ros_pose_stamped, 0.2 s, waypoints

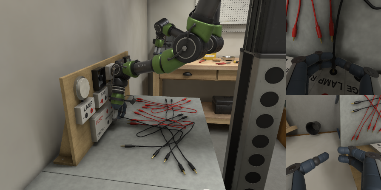R 383 -460 1054, 20 0 -98, 0 100 0, 19, tips 0 -19 129, 12 18 131, -12 18 131. L 500 57 837, 5 -26 -96, 10 96 -25, 4, tips 0 12 128, 12 -10 129, -12 -10 130. Base. Camera 225 874 1252, 18 -93 -33, -98 -18 -2
right_pose: {position: {x: 0.3829, y: -0.4602, z: 1.0542}, orientation: {x: 0.001, y: 0.995, z: 0.000, w: 0.101}}
right_gripper: {position: 0.0192}
right_thumb: {thumb_x: 0.0000, thumb_y: -0.0186, thumb_z: 0.1292}
right_index: {index_x: 0.0115, index_y: 0.0177, index_z: 0.1308}
right_middle: {middle_x: -0.0115, middle_y: 0.0177, middle_z: 0.1308}
left_pose: {position: {x: 0.5002, y: 0.0572, z: 0.8374}, orientation: {x: 0.044, y: 0.990, z: -0.130, w: 0.032}}
left_gripper: {position: 0.0043}
left_thumb: {thumb_x: 0.0000, thumb_y: 0.0119, thumb_z: 0.1277}
left_index: {index_x: 0.0115, index_y: -0.0095, index_z: 0.1294}
left_middle: {middle_x: -0.0115, middle_y: -0.0096, middle_z: 0.1304}
base: {forward: 0.0000, left: 0.0000, turn_left: 0.000}

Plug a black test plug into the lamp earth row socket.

right_pose: {position: {x: 0.3829, y: -0.4603, z: 1.0542}, orientation: {x: 0.001, y: 0.995, z: -0.001, w: 0.101}}
right_gripper: {position: 0.0196}
right_thumb: {thumb_x: 0.0000, thumb_y: -0.0188, thumb_z: 0.1293}
right_index: {index_x: 0.0115, index_y: 0.0180, index_z: 0.1310}
right_middle: {middle_x: -0.0115, middle_y: 0.0180, middle_z: 0.1310}
left_pose: {position: {x: 0.5048, y: 0.0566, z: 0.8368}, orientation: {x: 0.040, y: 0.990, z: -0.129, w: 0.039}}
left_gripper: {position: 0.0000}
left_thumb: {thumb_x: 0.0000, thumb_y: 0.0041, thumb_z: 0.1234}
left_index: {index_x: 0.0115, index_y: -0.0029, index_z: 0.1256}
left_middle: {middle_x: -0.0115, middle_y: -0.0014, middle_z: 0.1260}
